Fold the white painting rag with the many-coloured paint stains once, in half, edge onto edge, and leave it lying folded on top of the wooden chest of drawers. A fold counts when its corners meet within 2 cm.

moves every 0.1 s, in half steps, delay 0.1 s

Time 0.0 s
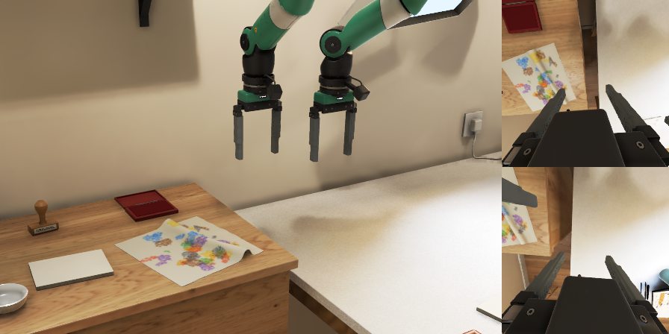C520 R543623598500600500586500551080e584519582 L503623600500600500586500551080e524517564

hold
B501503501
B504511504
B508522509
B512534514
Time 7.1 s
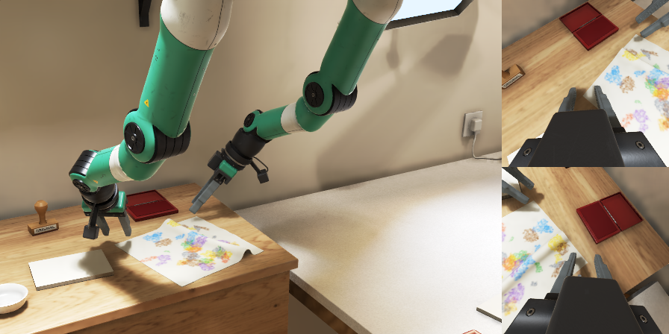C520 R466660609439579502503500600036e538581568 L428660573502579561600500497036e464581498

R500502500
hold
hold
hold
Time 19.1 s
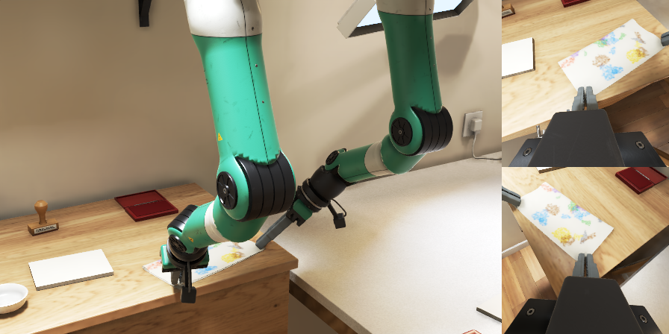C520 R504664571433574510514500599004e573583523 L465664532482574565596501527004e502581450

R508436502501516498540 L499434491501490498540
R512422502500520500538 L497420482500486500540
R516414501500522500500 L499414472500484500537
R519416500500522500500 L498418466500486500500
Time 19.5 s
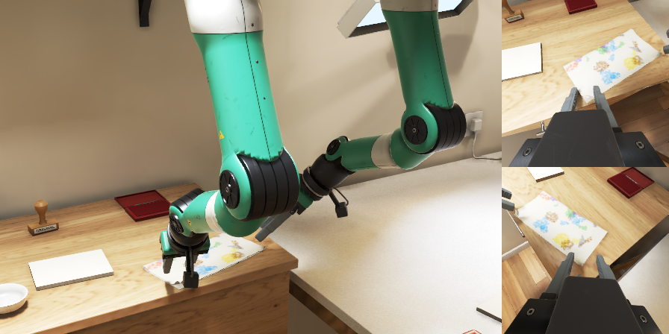C520 R506653571436575516523500597058e580579517 L465653530479575563595500532045e504577442

R516434501500518500500 L499436470500488500500
R514454502500512500500 L499456477500492500500
R508476501
L498490493
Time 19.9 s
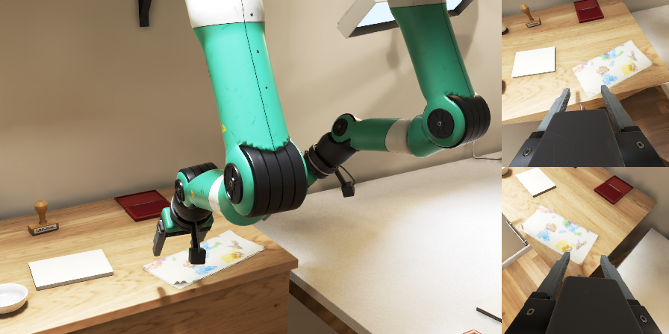C520 R508643571438575522533500595060e585576514 L465643525475575561592500538060e506573437

hold
hold
hold
hold
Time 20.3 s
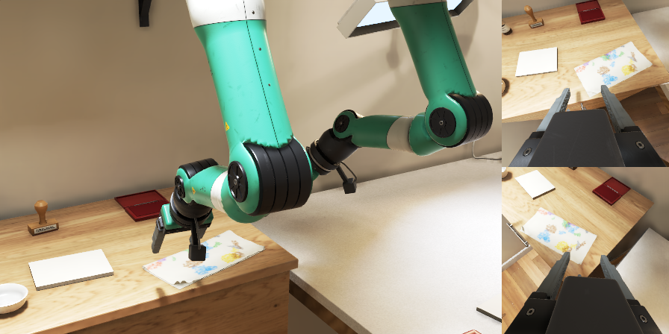C520 R509642571438575522533500594060e585576514 L465642525474575561592500539060e507573437

hold
hold
hold
hold
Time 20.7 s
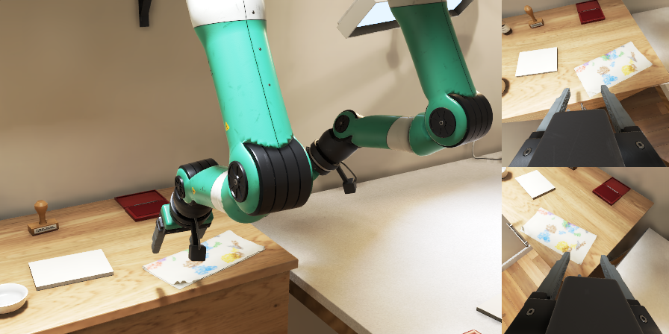C520 R509642571438575522533500594060e585576514 L465642525474575561592500539060e507573437

hold
hold
hold
hold
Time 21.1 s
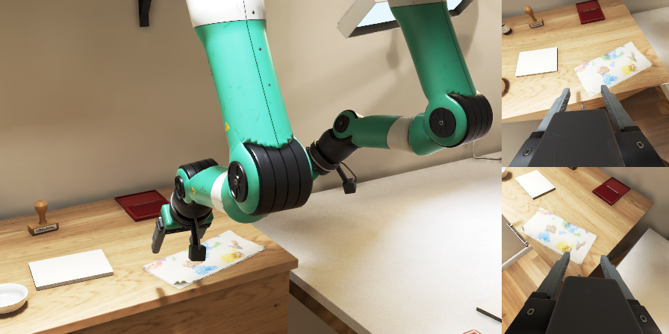C520 R509642571438575522533500594060e585576514 L465642525474575561592500539060e507573437

done
